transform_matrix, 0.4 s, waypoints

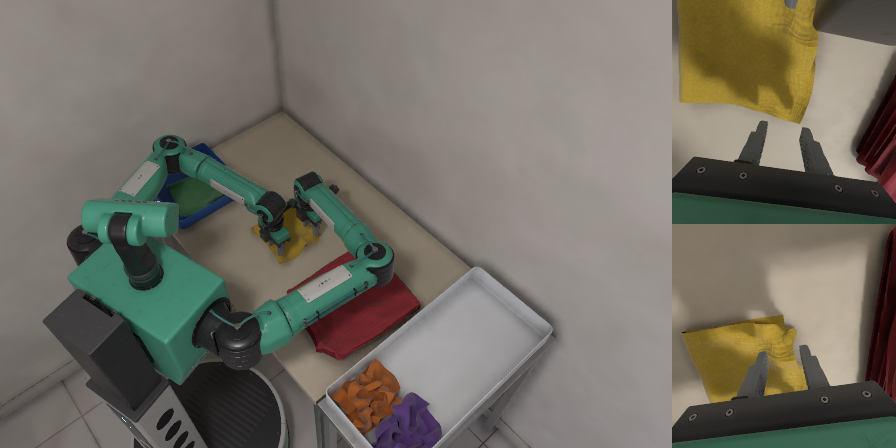R 611 -76 69, -1 0 -100, -30 -95 0, 40. L 484 -26 67, 0 0 -100, -31 -95 0, 42. Base. Camera -299 -758 1543, 52 33 -79, 54 -84 0
right matrix: 0.954 -0.301 -0.007 0.611 -0.301 -0.954 -0.003 -0.076 -0.006 0.005 -1.000 0.069; gripper: 0.040
left matrix: 0.951 -0.309 -0.003 0.484 -0.309 -0.951 0.001 -0.026 -0.003 0.000 -1.000 0.067; gripper: 0.042
base: 0.000 0.000 0.000

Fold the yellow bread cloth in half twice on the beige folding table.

right matrix: 0.954 -0.301 -0.001 0.612 -0.301 -0.954 0.001 -0.091 -0.001 -0.001 -1.000 0.022; gripper: 0.047
left matrix: 0.951 -0.308 0.002 0.488 -0.308 -0.951 0.029 -0.049 -0.007 -0.029 -1.000 0.022; gripper: 0.039
